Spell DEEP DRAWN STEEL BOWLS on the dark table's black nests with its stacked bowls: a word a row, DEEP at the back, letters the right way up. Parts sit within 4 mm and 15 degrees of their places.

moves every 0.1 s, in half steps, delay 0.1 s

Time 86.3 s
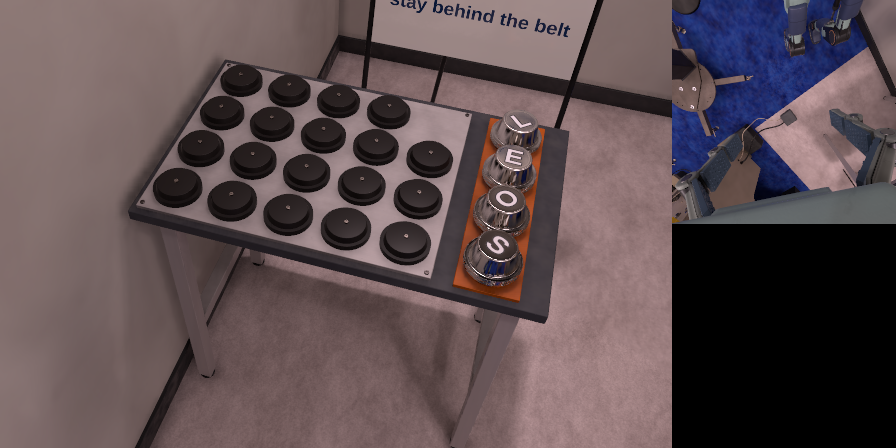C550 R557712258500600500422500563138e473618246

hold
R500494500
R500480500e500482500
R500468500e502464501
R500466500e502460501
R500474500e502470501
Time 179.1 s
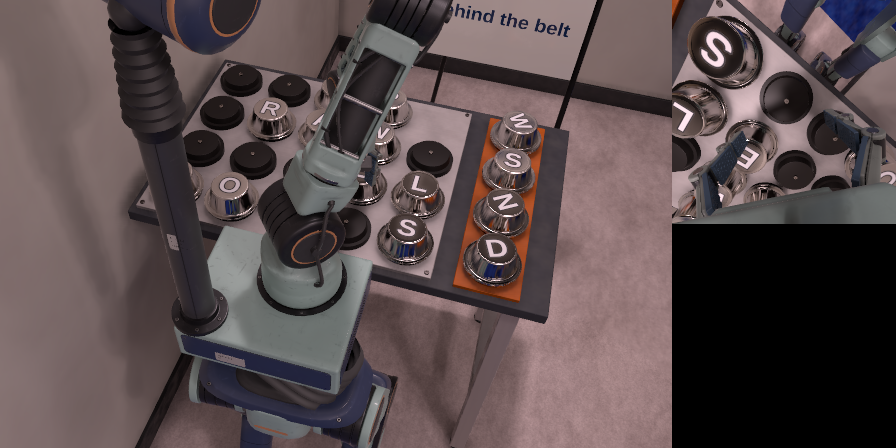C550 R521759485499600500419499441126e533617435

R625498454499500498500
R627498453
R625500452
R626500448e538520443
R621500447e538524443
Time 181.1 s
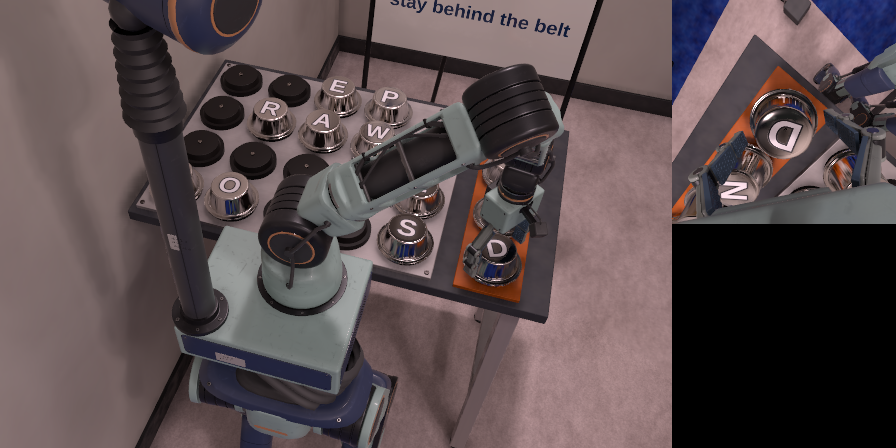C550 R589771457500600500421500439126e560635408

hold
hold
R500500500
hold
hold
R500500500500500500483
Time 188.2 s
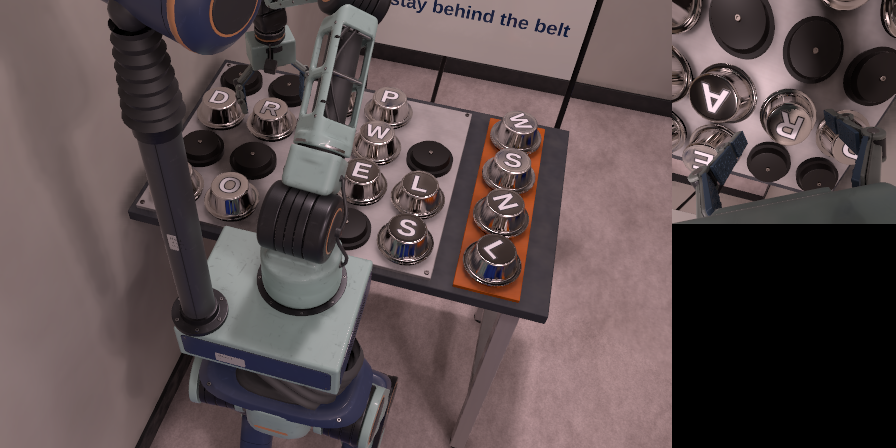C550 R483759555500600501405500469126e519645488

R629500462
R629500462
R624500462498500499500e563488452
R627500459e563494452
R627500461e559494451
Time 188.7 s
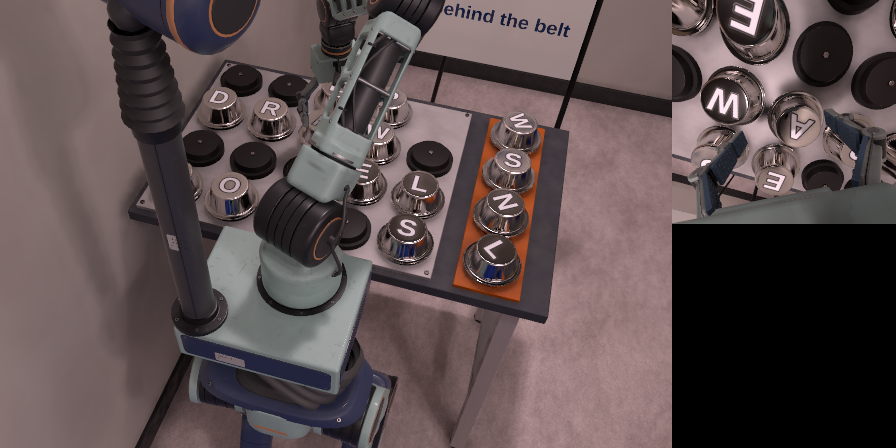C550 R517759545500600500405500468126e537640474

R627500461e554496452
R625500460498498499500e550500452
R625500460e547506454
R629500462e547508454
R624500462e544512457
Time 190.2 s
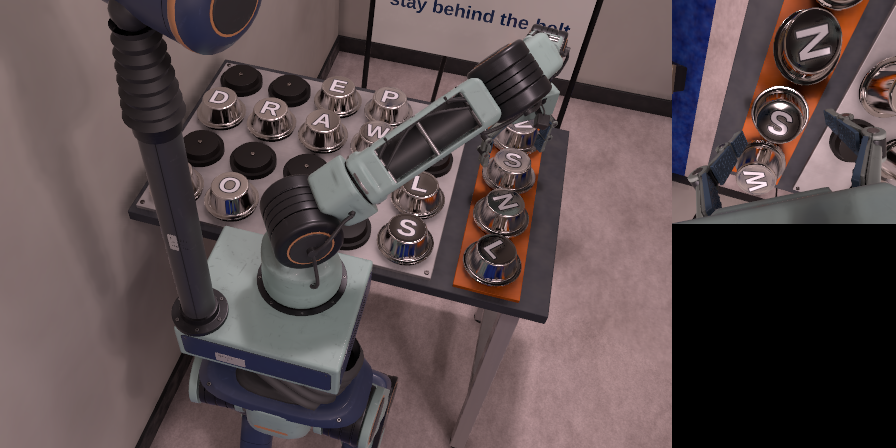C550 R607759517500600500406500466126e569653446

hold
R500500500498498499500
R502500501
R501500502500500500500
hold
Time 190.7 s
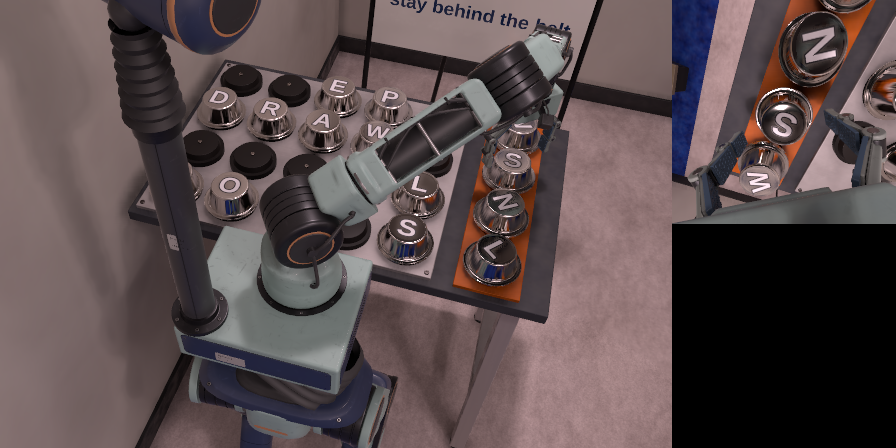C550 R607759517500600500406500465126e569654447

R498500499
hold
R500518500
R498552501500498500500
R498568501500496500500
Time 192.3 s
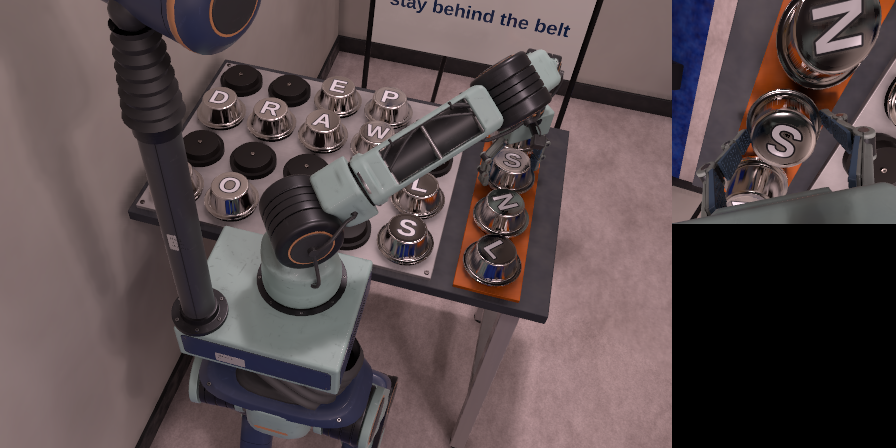C550 R607773517500600500407500464116e571660449

hold
hold
R500494500
R500484500
R500466500
R500446500
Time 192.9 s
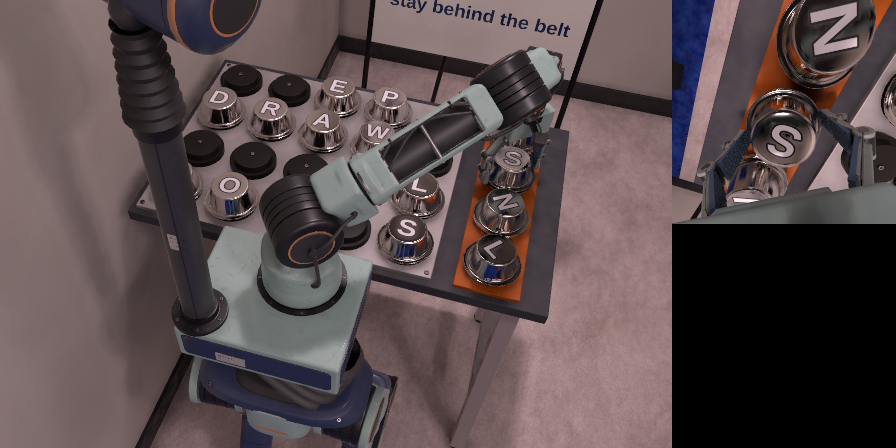C550 R607769517500600500407500464115e570658449

R500440500
R500448500e493480488
R500466500
R500484500
hold
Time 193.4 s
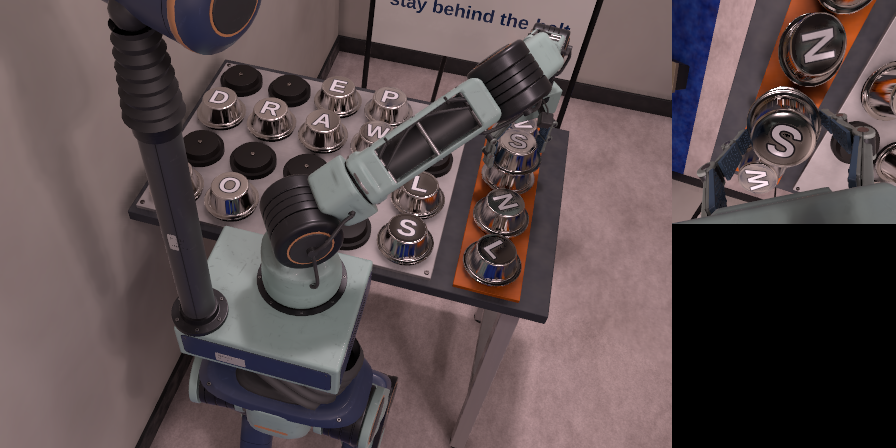C550 R607758517500600500407500464115e569653446

hold
hold
R485500502
R465500504
R431498508
R403498510
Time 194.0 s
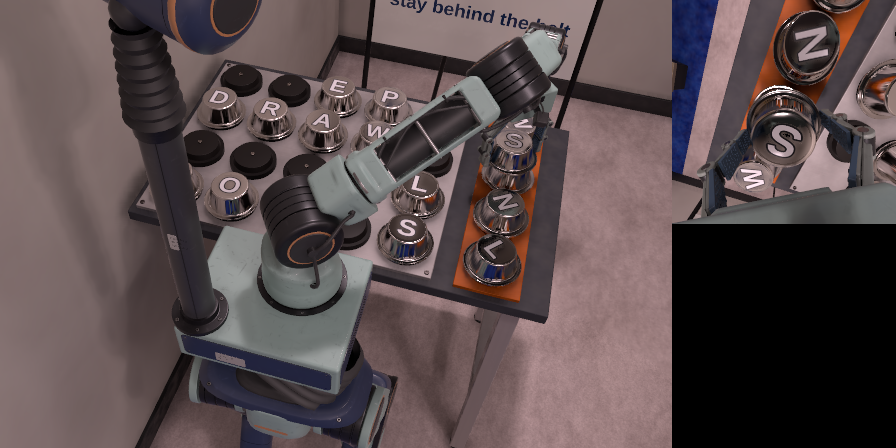C550 R602758518500600500407500464115e566649447

R378500515
R368500516e461458513
R364500515e460464515
R366498516e458466521
R366498516e454470528
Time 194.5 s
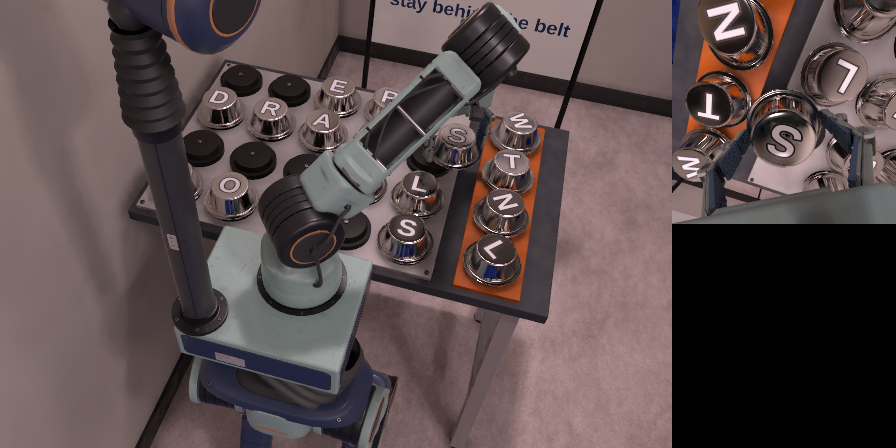C550 R568758522501600500407501464115e555638451

R363500517e451472531
R364500515e452478534
R366500516e452482536
R365500518e449486537
R363500517e448492541
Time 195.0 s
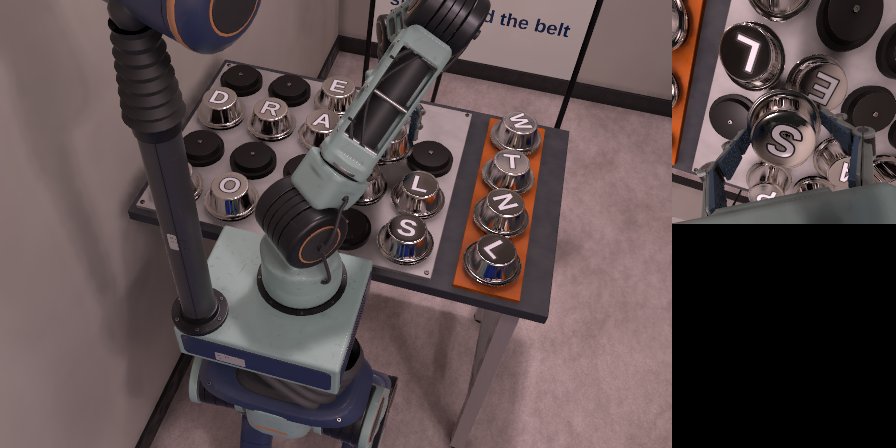C550 R531758526501600500407500464115e540632461

R364498515e445494542
R364500515501502502500e443498543
R366500516e443502543
R366500516e442508545
R363500517e438512546
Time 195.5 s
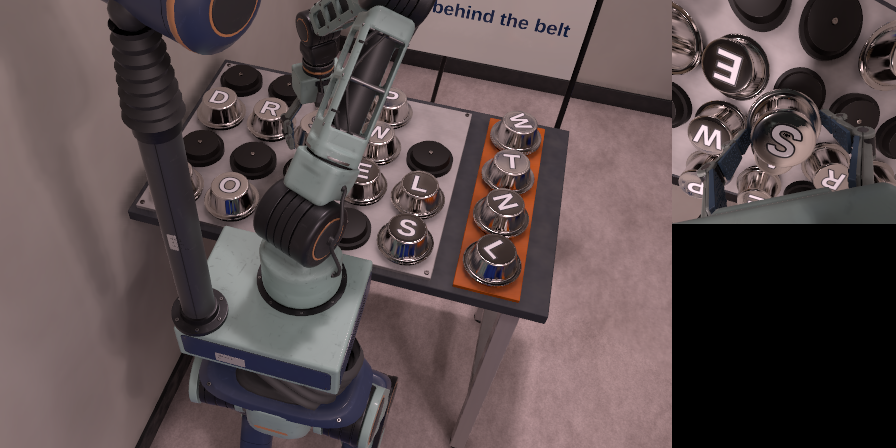C550 R494758530500600500406500465115e524631473

R361500517e434516547
R366498516e432518544
R366500516e430524544
R368500516e427528541
R370504515e426532538
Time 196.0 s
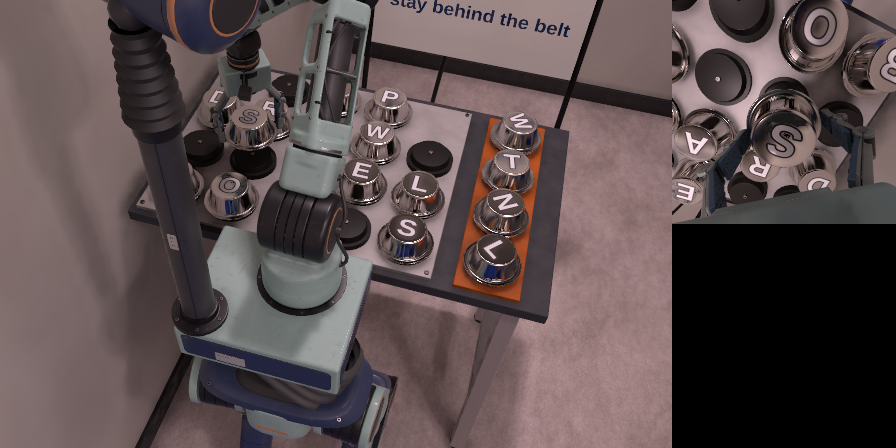C550 R458758534500600499406500465115e505637485

R386520511e430540537
R415542510e443542535
R456550508e465536527
R487550502e484528518
R502542501e496520513
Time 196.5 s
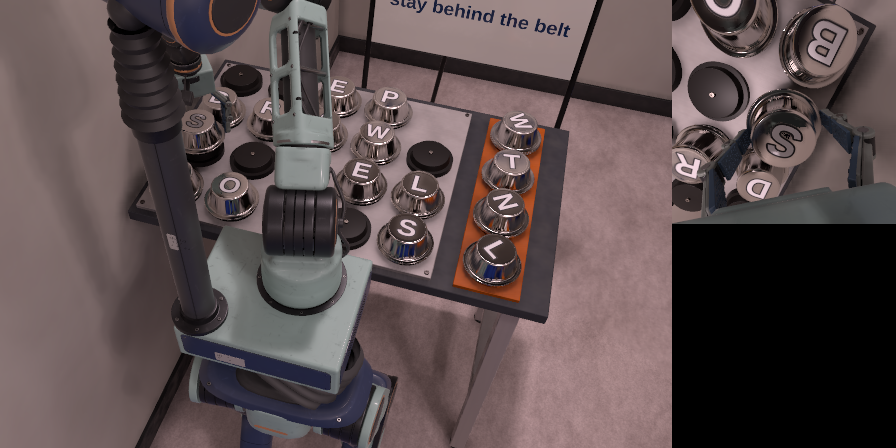C550 R435767537500600499406500465115e491648493

R504534501e497516511
R502522501e496512507
R500512500e497506503
Re499502502
hold
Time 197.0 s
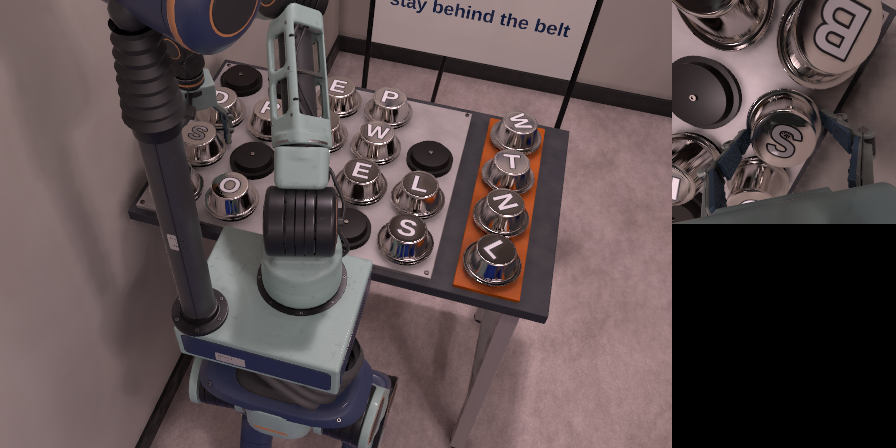C550 R435774537500600500406500465115e490650495

hold
R501502498500500500510
hold
hold
hold
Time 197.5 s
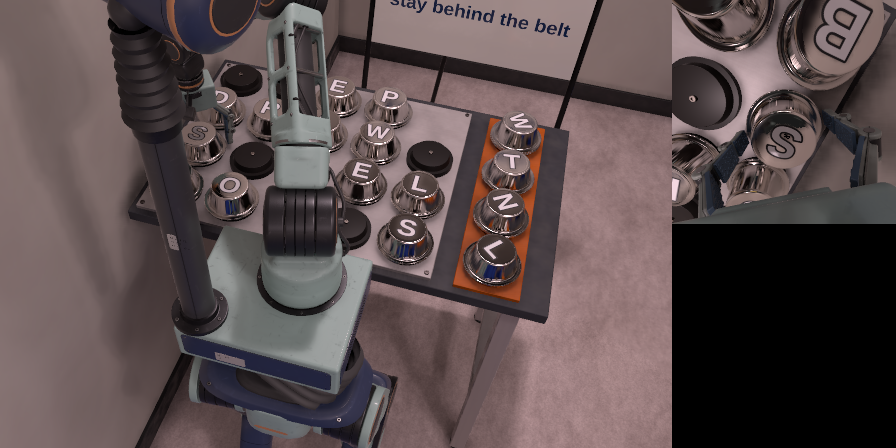C550 R435774537500600500406500465126e490650495

hold
R500490500
R500478500
R500460500500502500500
R507448498500506500500
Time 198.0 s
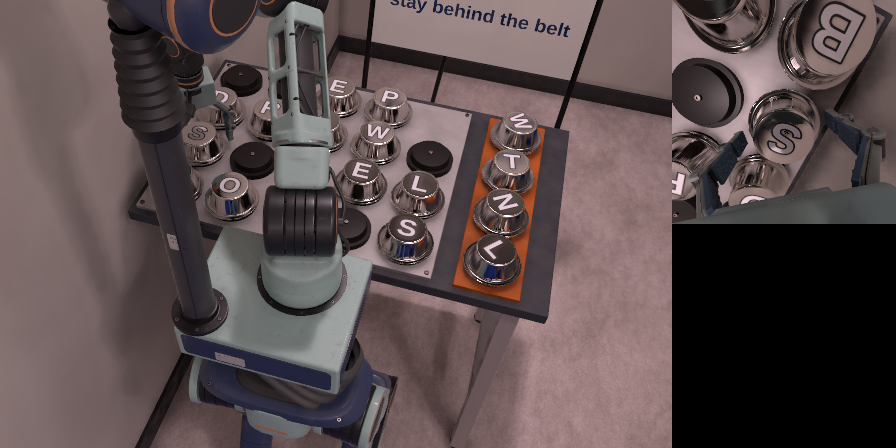C550 R435769537500600500406500465126e491647493

R541446487500510500500
R580452478500512500500
R606472467498514499500e570452454
R620488463498514499500
R624498462498514499500
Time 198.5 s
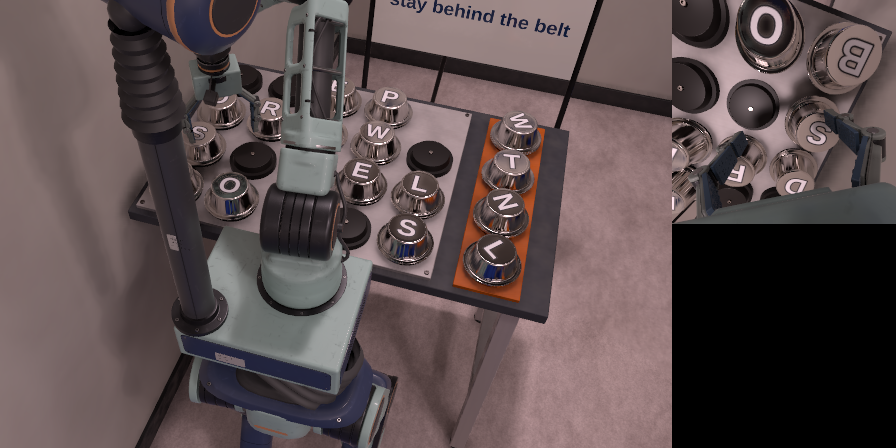C550 R456759530500600501403500476126e505634482

R629500460498516499500
R627500461498516499500
R624500462498516499500e555474448
R624500462498514499500e555478448
R629502460498514499500e552480445
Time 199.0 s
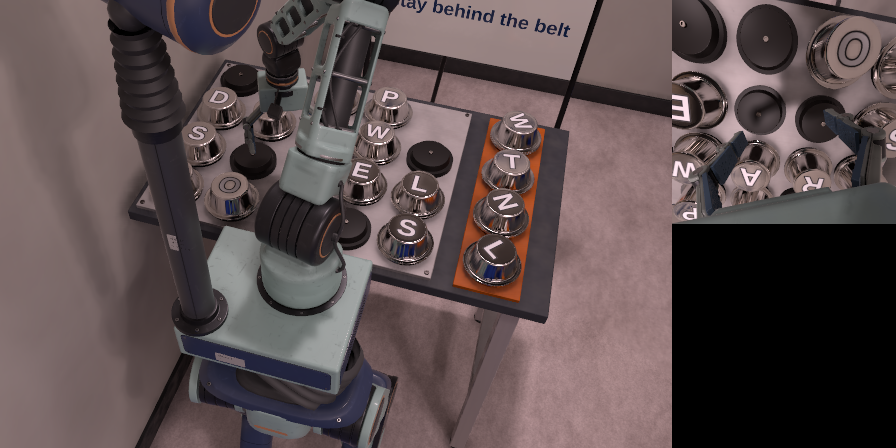C550 R491759520499600500400499490126e521626467

R627500461499516498500e544484444
R627500461501516498500e542488446
R624500462501516498500e540490450
R627500461498516499500
R627500459498516499500
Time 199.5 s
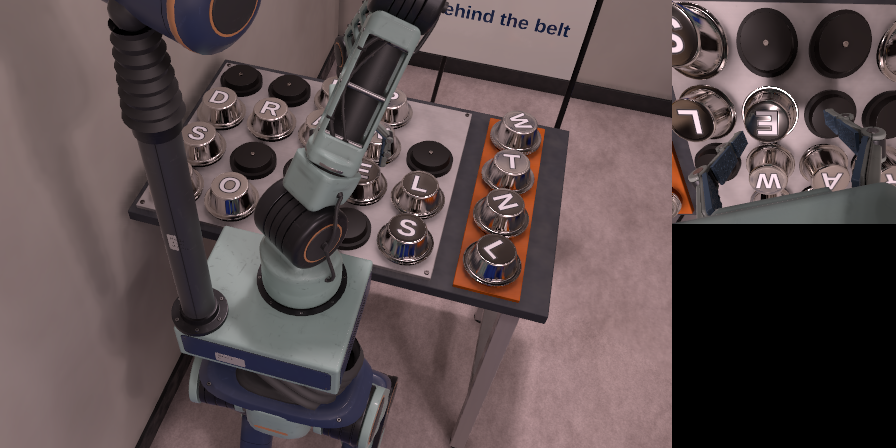C550 R525759509499600500400499505126e534623452

R625500460499514498500
R624498462499514498500
R627500461499516498500
R624500462501516498500e543516461
R627500461500516500500
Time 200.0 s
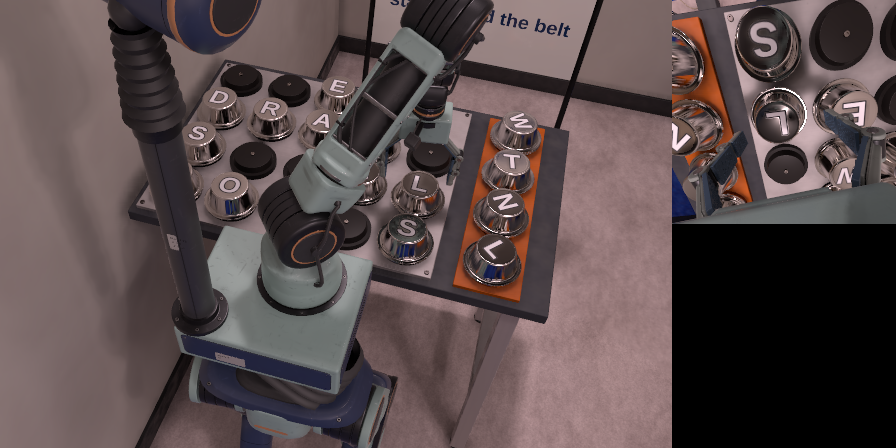C550 R560759499500600500402500519126e545625441

R627500461500516500500
R622500462499514498500
R613500465499514498500
R602500468501512498500e534526477
R574500476501510498500e527520481
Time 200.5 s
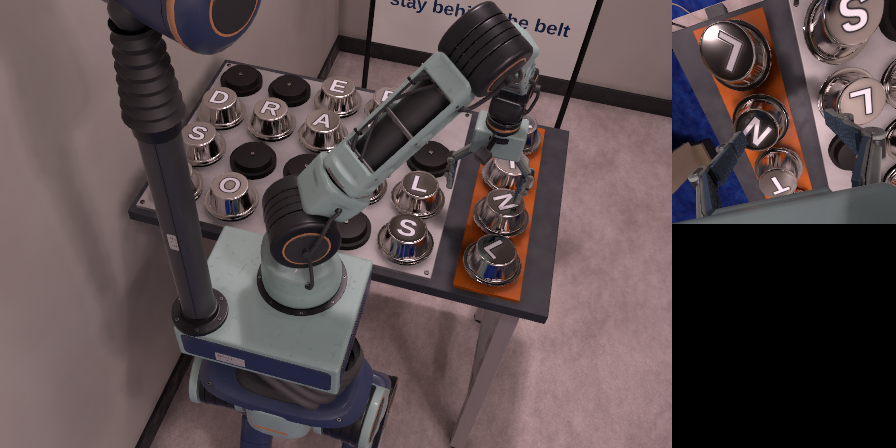C550 R592759489499600500405499532126e556632433

R546500485
R520500496499502498500
R507500498
hold
hold
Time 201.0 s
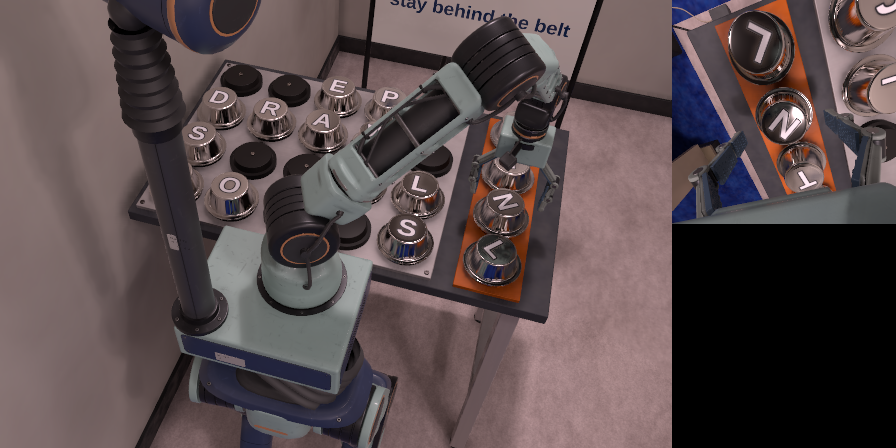C550 R598759487500600500406500535126e558634431

hold
R500536500
R500568500
R499568502
R499542502
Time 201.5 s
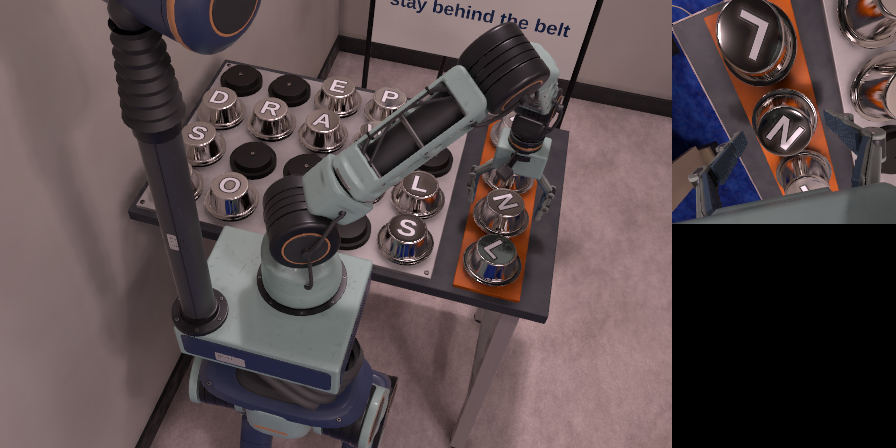C550 R598770487500600499406500534126e562639435

R500522500501502498500
R500510500
hold
hold
hold
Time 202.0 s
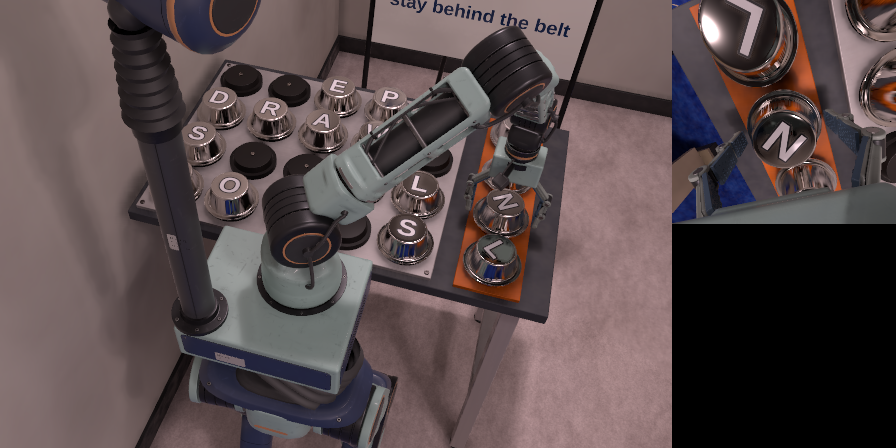C550 R598773487500600500406500535126e563640436

hold
R500500500500500500482
hold
hold
hold
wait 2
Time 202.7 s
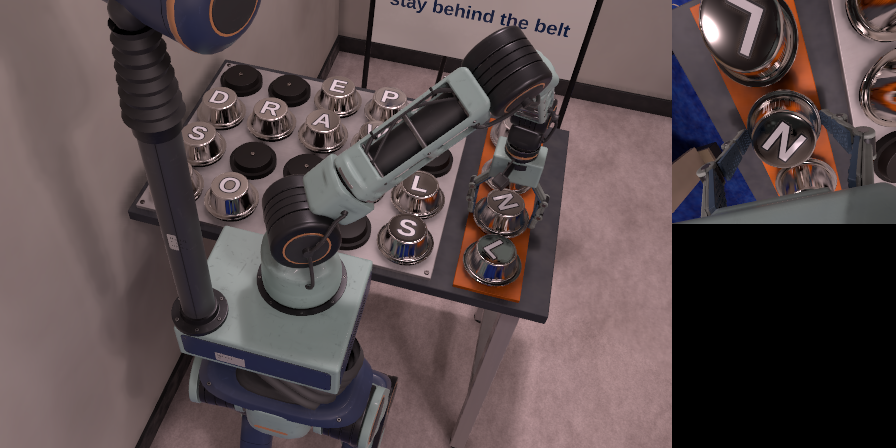C550 R598773487500600500406500535116e563640436

R500496500
R500484500
R500466500
R500446500
R500442500e482474478
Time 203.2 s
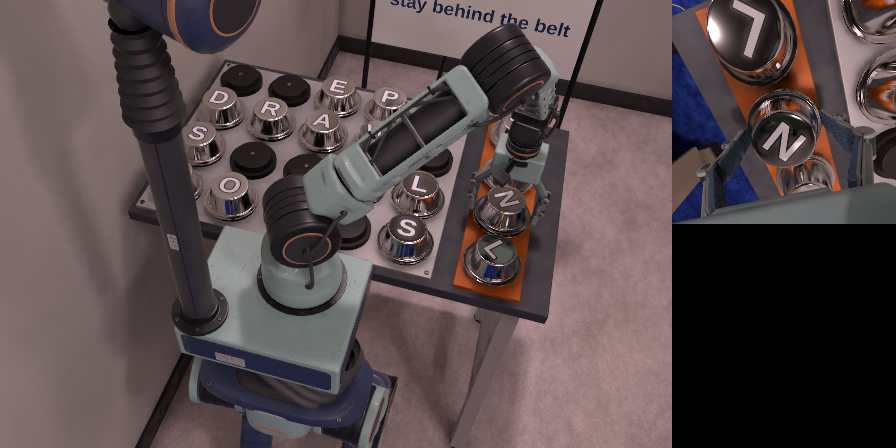C550 R598767487501600500406501535115e560636434

R500450500
R500468500
R499486502
R500498500
hold
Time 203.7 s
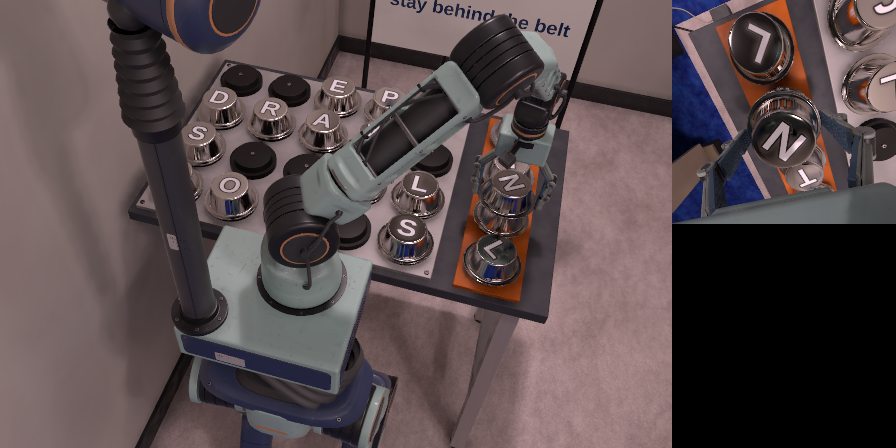C550 R598758487500600500406500535115e558633431

hold
R490500512500492500500
R477500528500482500500
R455500558500466500500
R438498581500450500500
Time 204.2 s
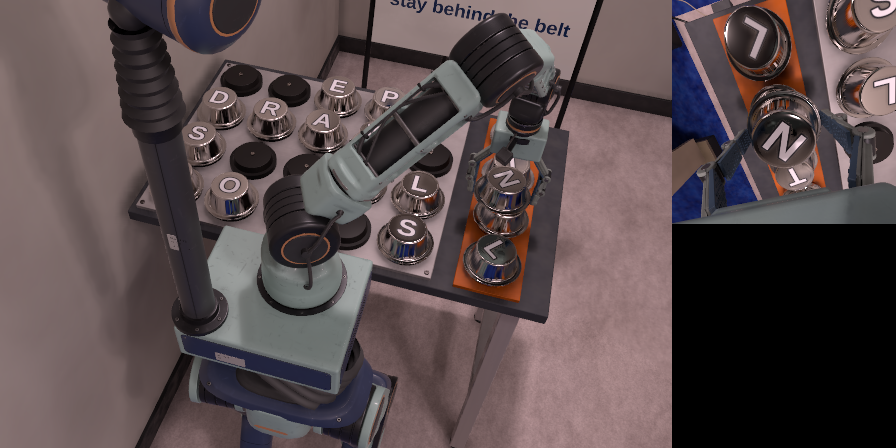C550 R593758493500600500402500522115e558634434

R427498595500442500500
R421500603500438500500
R418500607500436500500e502526557
R421502603502436501500
R431520590502440501500
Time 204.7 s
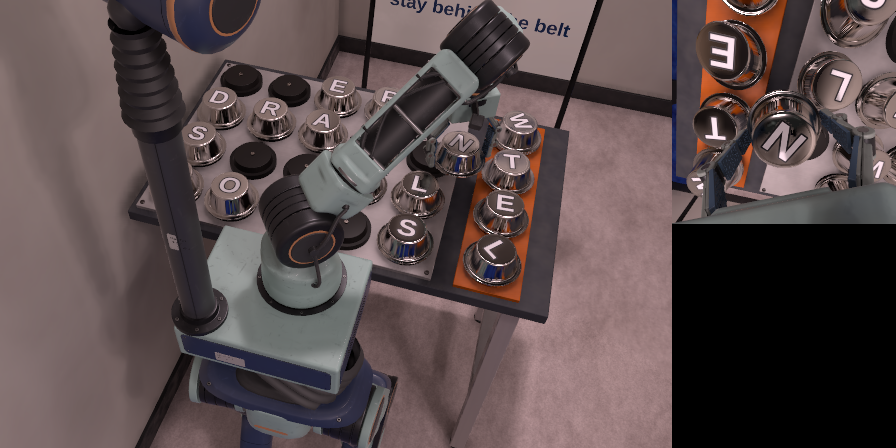C550 R572758521500600500407500464115e557639449

R448542568502450501500
R469552539502470501500
R490550514
R500540500
R501532498
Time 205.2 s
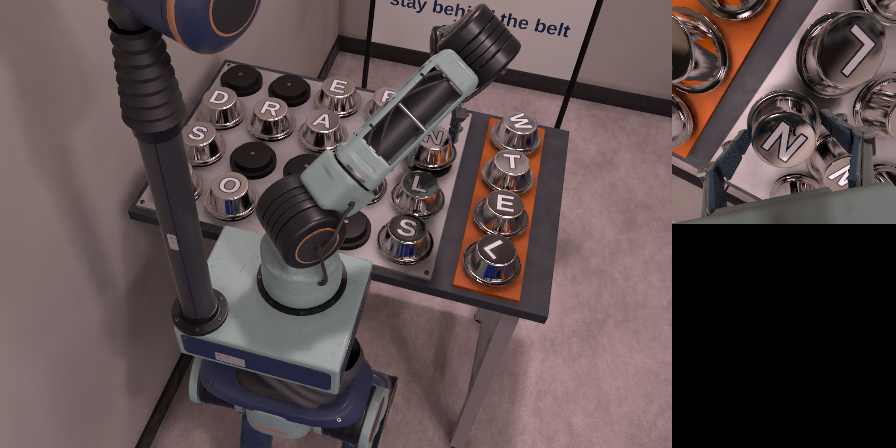C550 R565770530500600500418500443115e559648459

R501522498500500500500
R501512498
R502504501
R500502500
hold
hold
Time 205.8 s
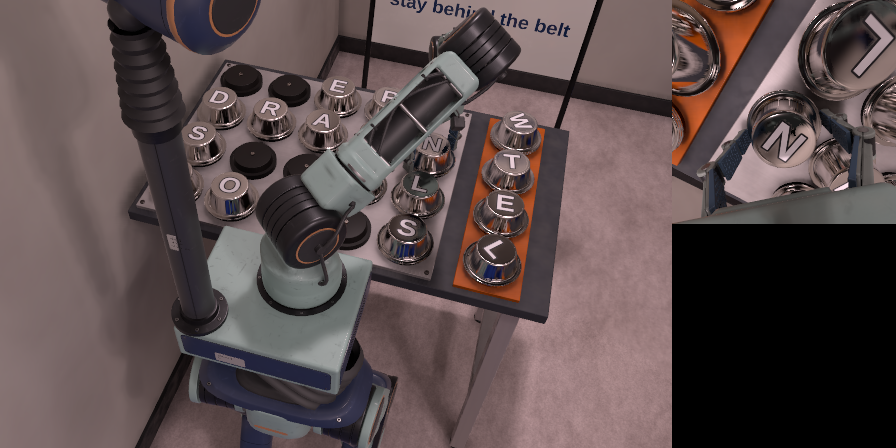C550 R565773530500600500418500443115e559650460

R500502500500500500510
hold
hold
hold
R500494500
R500486500
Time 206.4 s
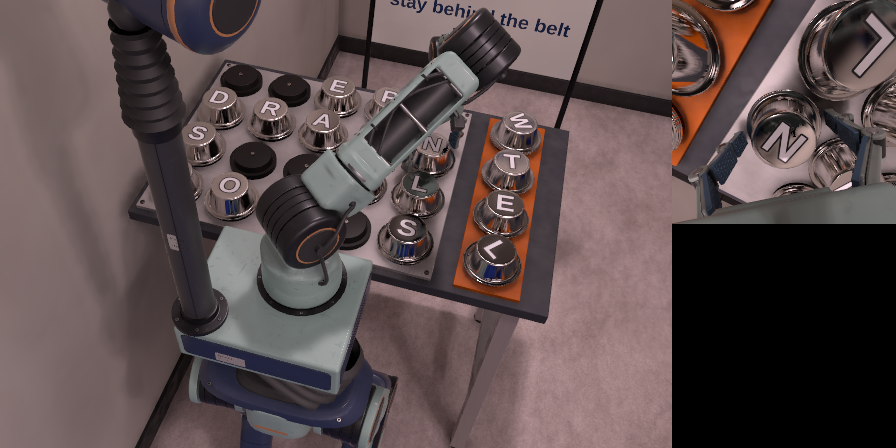C550 R565774530500600500418500443126e559650460

R500470500
R501454498e497480482
R523446492
R565448480
R601462470
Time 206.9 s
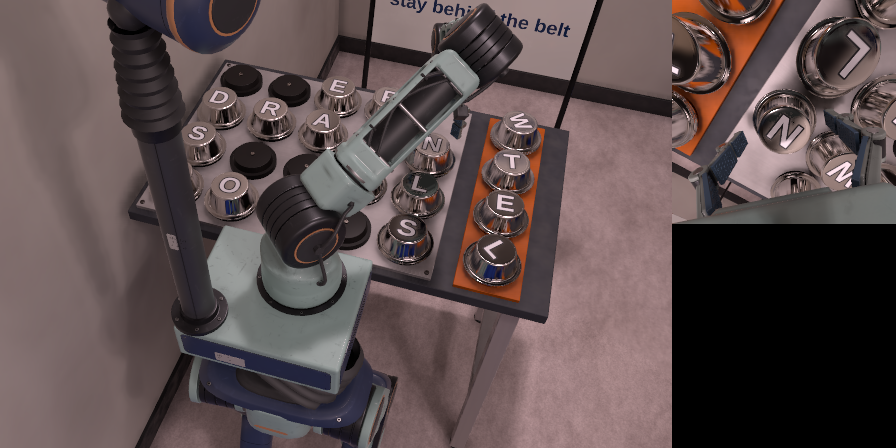C550 R568763529501600500418501443126e560645454

R624482464
R624496462e540534466
R620500463e538540472
R597500469
R567500480
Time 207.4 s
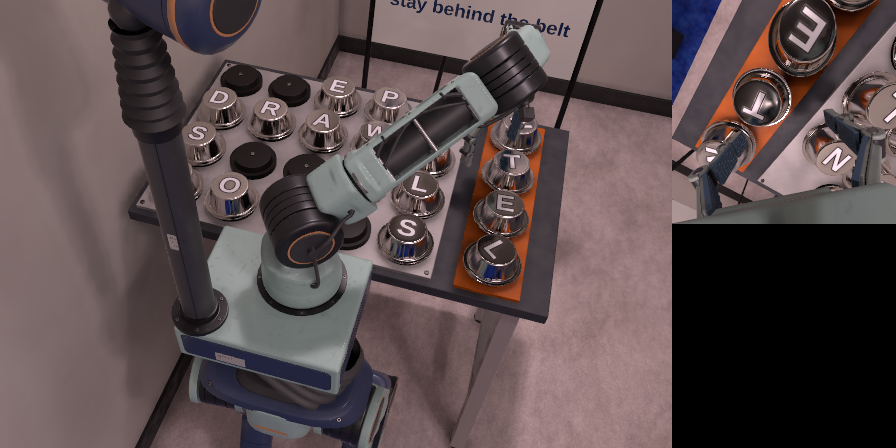C550 R600759519500600500418500443126e569653446

R536500490
R514502496
R504500499
hold
hold
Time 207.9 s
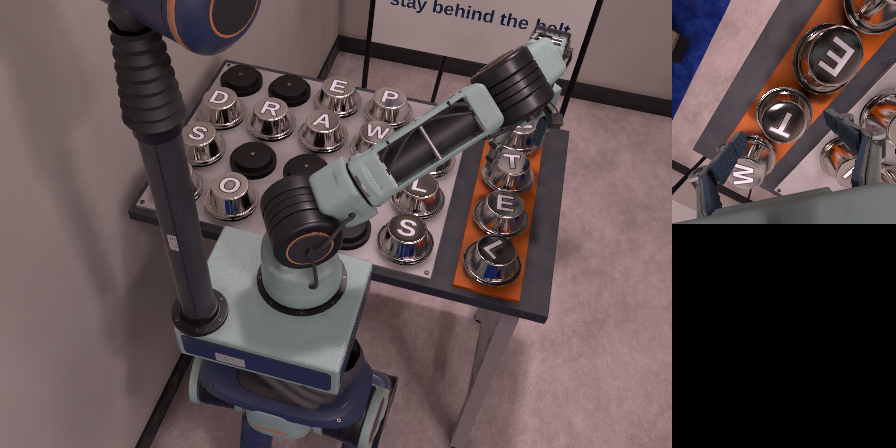C550 R607759517500600500418500443126e570654445

hold
R498540499
R498574499
R498576499
R500548500500500500500
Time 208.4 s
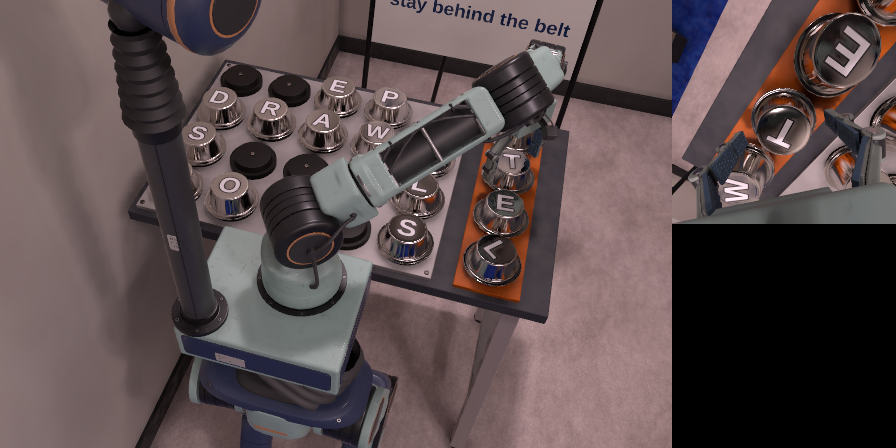C550 R607771517500600500418500443126e572660448

R501522498
R500508500
R500502500
hold
hold
hold
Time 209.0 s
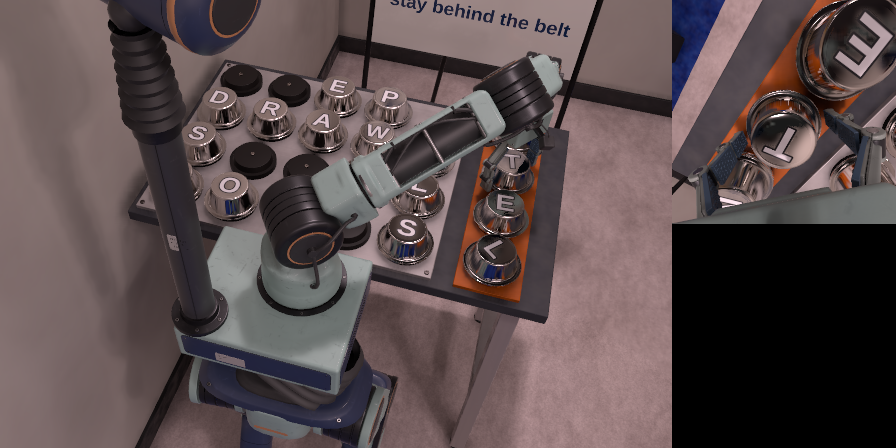C550 R607774517500600500418500443126e572661448

R500500500500500500483
hold
hold
hold
hold
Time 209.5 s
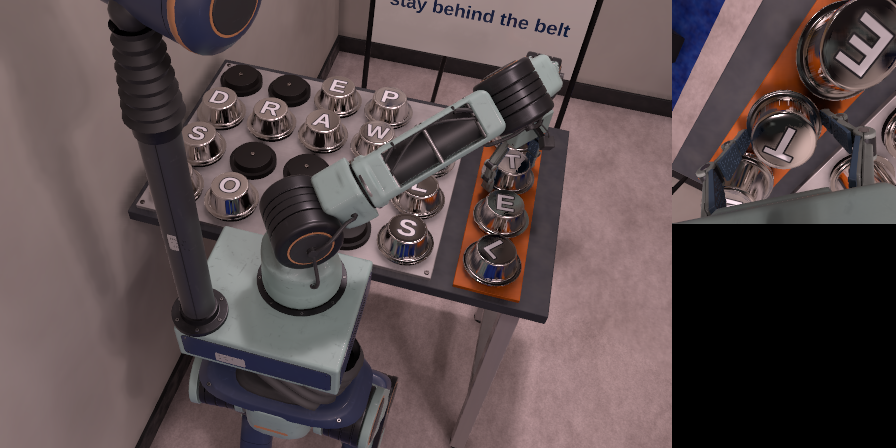C550 R607774517500600500418500443116e572661448

R500500500500500500492
R500494500
R500482500
R498462499e497484491
R498442499e493474488
R500436500e491470489
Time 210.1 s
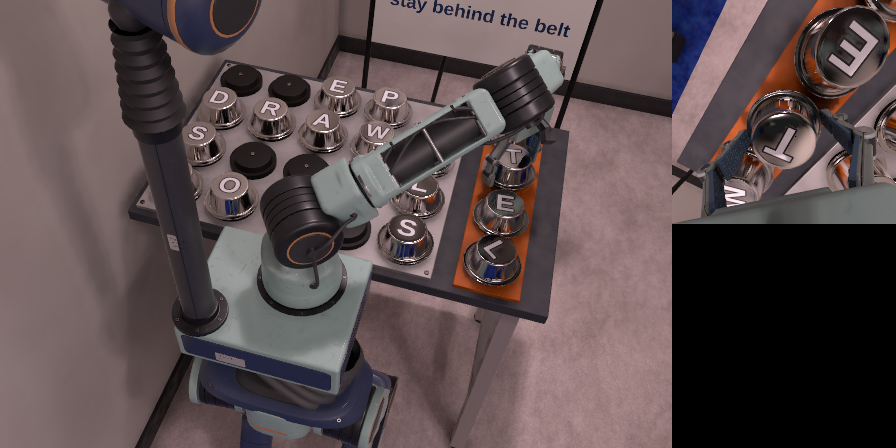C550 R607766517500600500418500443116e571658446

R500444500
R500464500
hold
hold
R502500501
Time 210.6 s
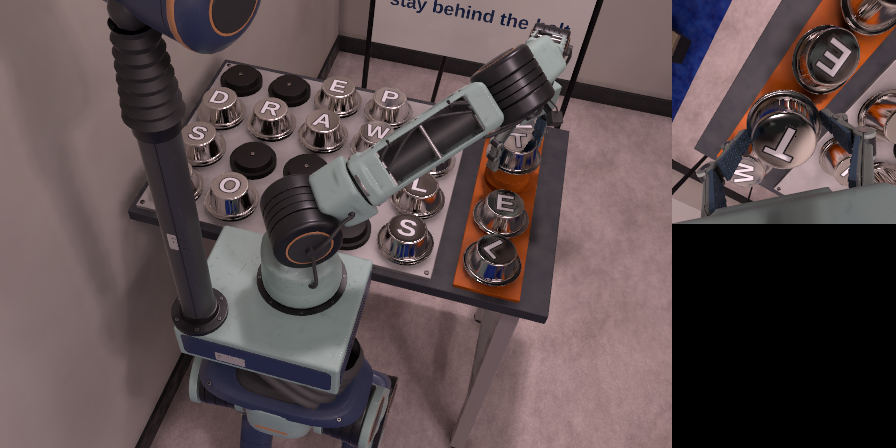C550 R607758517500600500418500443116e570654445

hold
hold
R483500501
R464500502
R432498504500502500500
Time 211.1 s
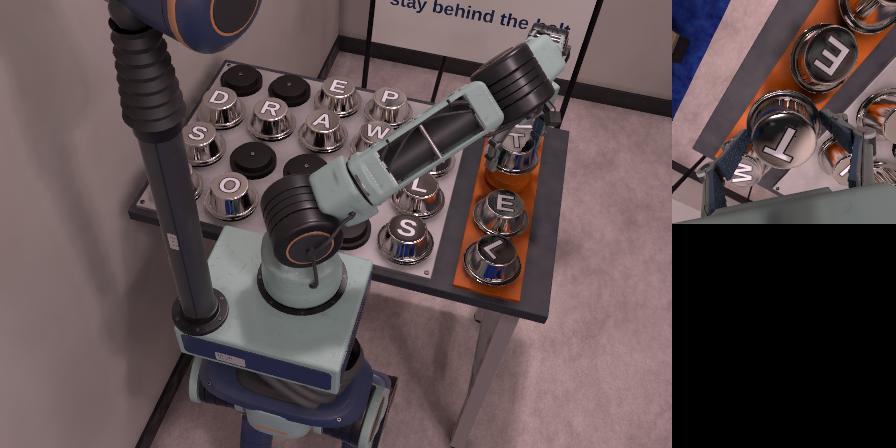C550 R603758517500600500418500443116e569652445

R403498508500504500500
R380500510500504500500e465456506
R367500510499504502500e461458511
R363500511499504502500e457458518
R363498511499504502500e455462524
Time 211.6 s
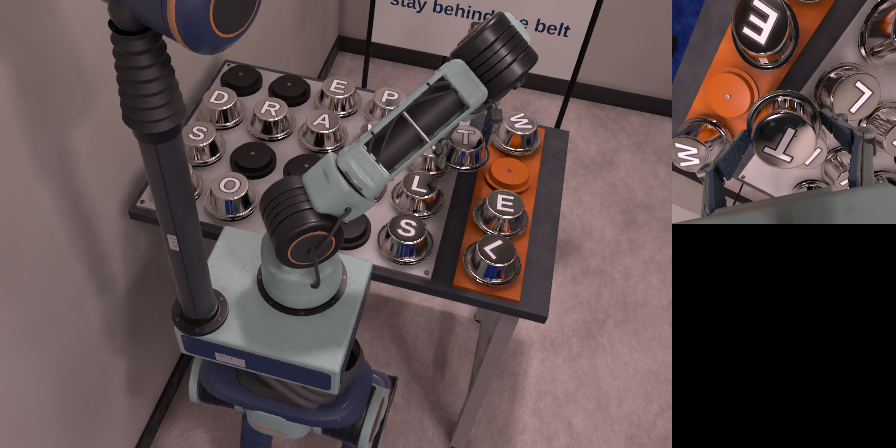C550 R572758520501600500416501446116e558639447

R365500509499504502500e455468526
R367500510499506502500e453472530
R365500511499506502500e450476533
R365500509499504502500e450480535
R365500511499504502500e447482536
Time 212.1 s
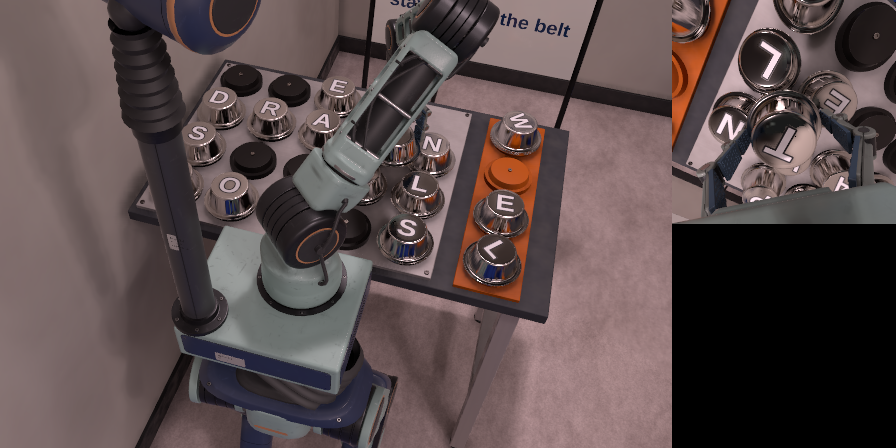C550 R535758522501600500413501451116e544631456

R367498510499504502500e447486538
R363500511499504502500e445490542
R365500509499504502500e444494541
R365498511501504502500e441498543
R365498511502504501500e441502543
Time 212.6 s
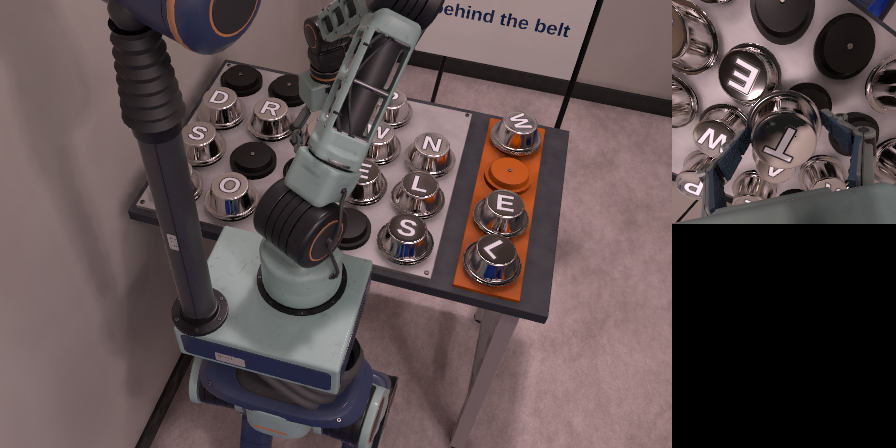C550 R498758525500600500411500454116e528629467

R367500510500504500500
R369506511499504502500
R387522508501504502500
R417542506501504502500
R455552503
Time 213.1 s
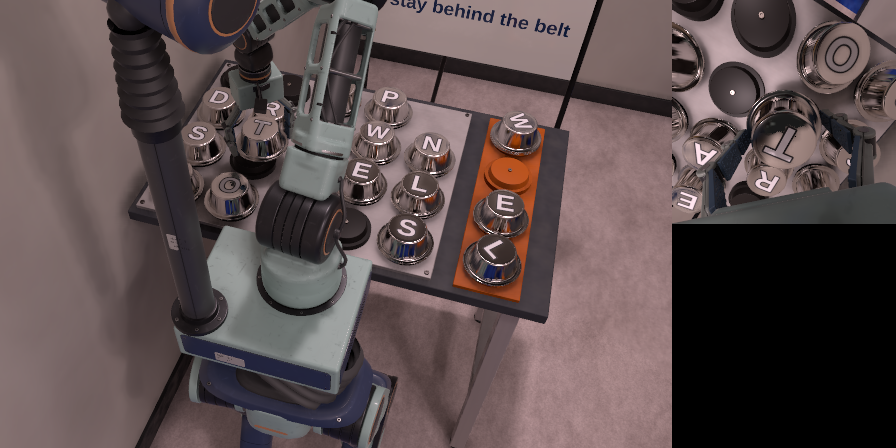C550 R467763527500600499409500458116e511634481

R487550502
R500542500
R502532501e499518516
R502522499e501514511
R502512501e498508506
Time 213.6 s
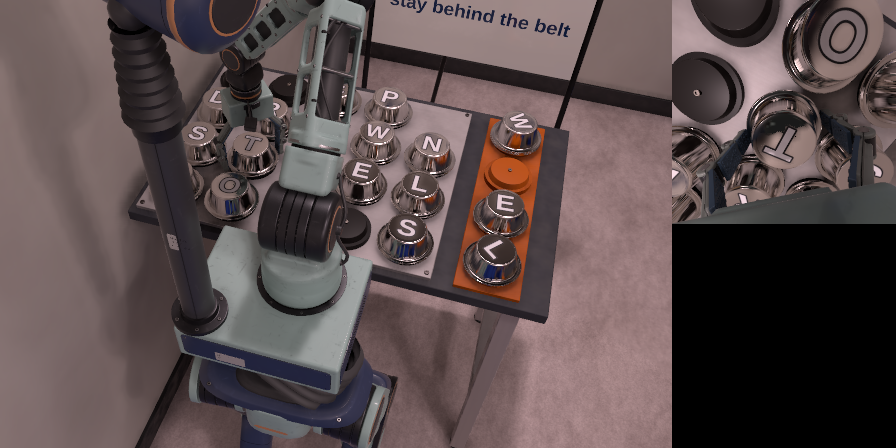C550 R465773527500600500409500458116e509640486

R500504500e498502501
Re499502502
hold
hold
R501502498500500500510
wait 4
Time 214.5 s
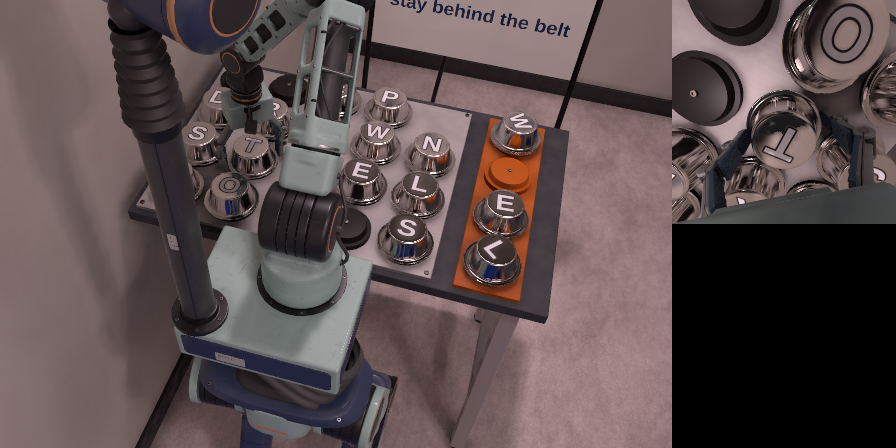C550 R465774527500600500409500458117e509640486

hold
R500498500
R500490500
R500478500
R502462501
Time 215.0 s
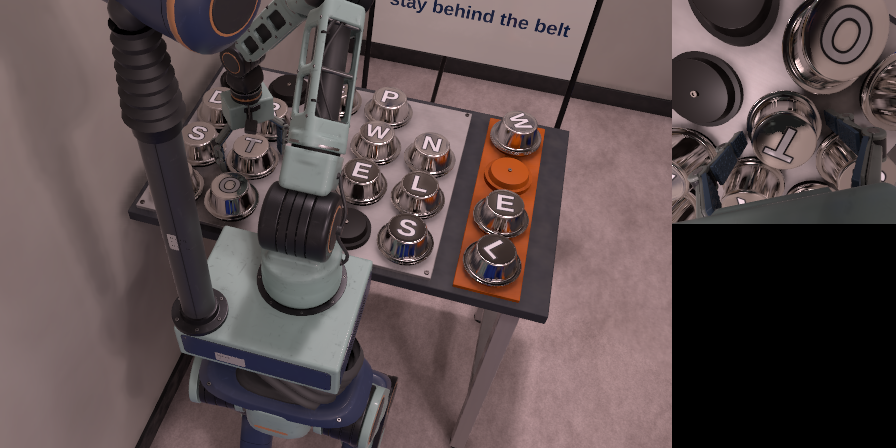C550 R465773527500600500409500458126e509638485

R507448498
R539446489
R575452479e548462444
R605468469e560466439
R620486463e560474439
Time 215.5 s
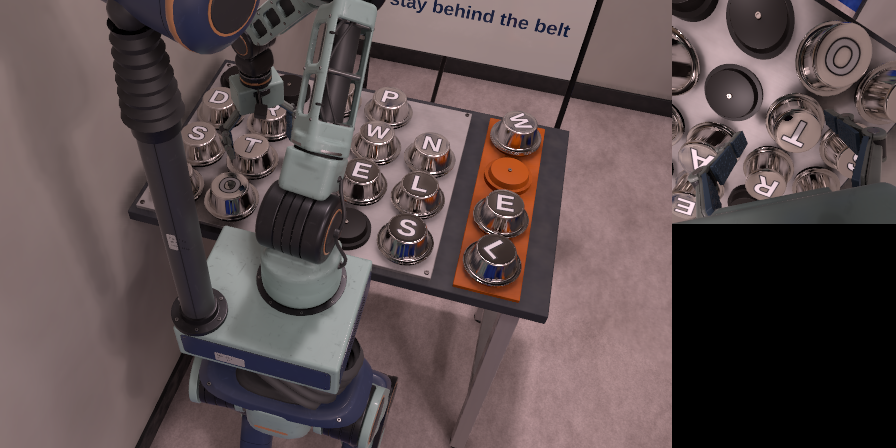C550 R476760524500600501409500458126e519629473

R625498460e558480440
R627500461e553484443
R624500462e548488444
R624500462499500498500e546492443
R625500460e546496445
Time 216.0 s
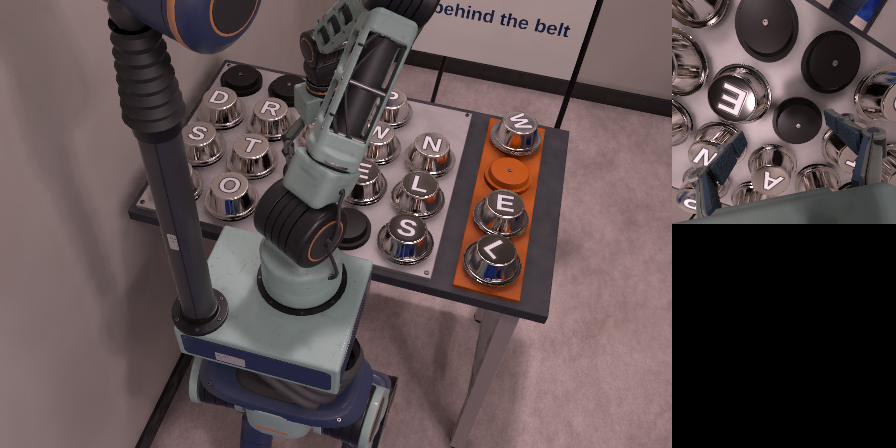C550 R510759514499600500409499458126e533625456

R624500462e543498446
R624500462e543502448
R626500463e543508448
R624500462499498498500
R625500460
